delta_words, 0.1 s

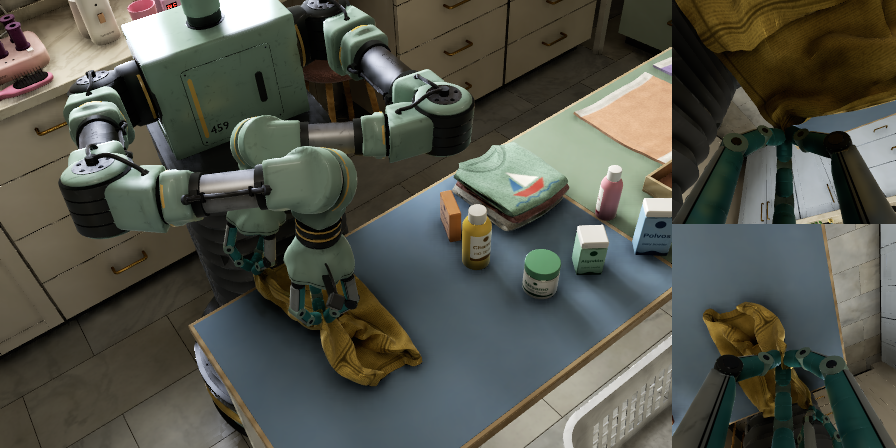R -117 747 583, -13 99 -8, -96 -10 27, 2, tips 0 -11 144, 7 3 143, -7 3 143. L -245 816 751, -24 96 -17, 63 2 -78, 0, tips 0 10 144, 5 -4 142, -6 -3 142. Base. Camera 1704, -9 70 71, 99 12 0

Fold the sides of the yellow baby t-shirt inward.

R right 12 down 2 away 9 tipnear 3 tipleft 5 open 4t500515491i480490486m520490486 L right 6 down 1 away 4 tipnear 3 cw 1 tipleft 4 open 5t500485492i483510488m517509488 B500500500
